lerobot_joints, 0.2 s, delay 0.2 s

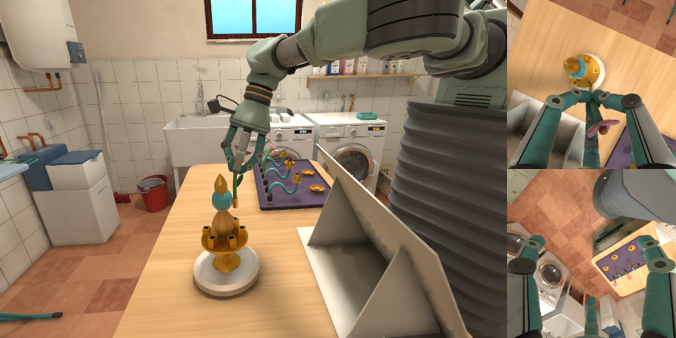R joints 130 30 -81 100 -104 141 115, 362 -125 570, 0 0 -100, 0 100 0, 142, tips 0 -82 147, 71 41 147, -71 41 147. L joints 76 112 -85 114 -142 102 3, 205 676 244, -4 37 -93, 87 46 15, 2, tips 0 10 144, 7 -4 144, -8 -5 144. Torso joints 505. Base. Camera -266 885 452, 82 -44 -38, -48 -88 -2
{"right_j1.pos": 129.9, "right_j2.pos": 30.2, "right_j3.pos": -81.3, "right_j4.pos": 99.6, "right_j5.pos": -103.7, "right_j6.pos": 141.3, "right_j7.pos": 114.8, "right_grip.pos": 100, "right_thumb_x.pos": 0.0, "right_thumb_y.pos": -81.8, "right_thumb_z.pos": 146.7, "right_index_x.pos": 70.7, "right_index_y.pos": 40.7, "right_index_z.pos": 146.7, "right_middle_x.pos": -70.7, "right_middle_y.pos": 40.7, "right_middle_z.pos": 146.7, "left_j1.pos": 76.2, "left_j2.pos": 111.8, "left_j3.pos": -84.8, "left_j4.pos": 114.0, "left_j5.pos": -141.9, "left_j6.pos": 102.0, "left_j7.pos": 2.9, "left_grip.pos": 2, "left_thumb_x.pos": 0.0, "left_thumb_y.pos": 10.2, "left_thumb_z.pos": 144.4, "left_index_x.pos": 7.0, "left_index_y.pos": -4.2, "left_index_z.pos": 143.6, "left_middle_x.pos": -7.9, "left_middle_y.pos": -4.6, "left_middle_z.pos": 143.9, "t1.pos": 505.3, "forward.pos": 0.0, "left.pos": 0.0, "turn_left.pos": 0.0}

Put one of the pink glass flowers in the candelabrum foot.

{"right_j1.pos": 129.9, "right_j2.pos": 30.3, "right_j3.pos": -81.3, "right_j4.pos": 99.6, "right_j5.pos": -103.7, "right_j6.pos": 141.3, "right_j7.pos": 114.8, "right_grip.pos": 100, "right_thumb_x.pos": 0.0, "right_thumb_y.pos": -81.8, "right_thumb_z.pos": 146.7, "right_index_x.pos": 70.7, "right_index_y.pos": 40.7, "right_index_z.pos": 146.8, "right_middle_x.pos": -70.7, "right_middle_y.pos": 40.7, "right_middle_z.pos": 146.8, "left_j1.pos": 76.2, "left_j2.pos": 112.2, "left_j3.pos": -86.9, "left_j4.pos": 113.1, "left_j5.pos": -142.5, "left_j6.pos": 100.2, "left_j7.pos": 4.7, "left_grip.pos": 15, "left_thumb_x.pos": 0.0, "left_thumb_y.pos": -11.8, "left_thumb_z.pos": 129.5, "left_index_x.pos": -17.1, "left_index_y.pos": 10.7, "left_index_z.pos": 123.6, "left_middle_x.pos": 18.2, "left_middle_y.pos": 13.1, "left_middle_z.pos": 120.9, "t1.pos": 505.3, "forward.pos": 0.0, "left.pos": -0.1, "turn_left.pos": 0.0}
